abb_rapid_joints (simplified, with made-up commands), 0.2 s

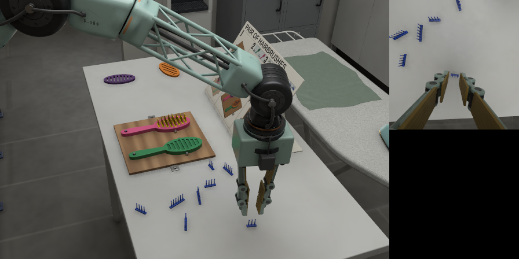R joints 20 58 61 0 62 -99, 974 -343 956, -1 1 -100, 98 -20 -1, 29. Torso joints 153. Base. Camera 577 -1038 1779, 26 76 -60, 95 -32 1
MoveAbsJ [20.1,58.4,60.7,0.4,61.7,-98.9], v10, fine, tool0;
g_MoveTo 29.4;
Set_torso [153.3];
Set_base [0.0,0.0,0.0];

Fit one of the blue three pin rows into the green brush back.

MoveAbsJ [20.2,58.9,61.7,-0.1,59.2,-98.9], v100, fine, tool0;
